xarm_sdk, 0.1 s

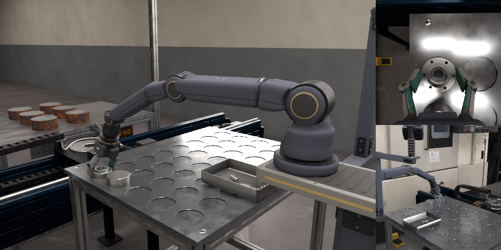R 801 87 15, 44 2 -90, 4 -100 0, 75. Camera -172 654 456, 67 -70 -25, -72 -69 -1
arm.set_servo_cartesian([801.4, 86.6, 14.5, -179.9, -25.9, 2.2])
arm.set_gripper_position(663)

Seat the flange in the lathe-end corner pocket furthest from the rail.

arm.set_servo_cartesian([801.4, 86.6, 20.6, -179.8, -25.9, 2.1])
arm.set_gripper_position(577)
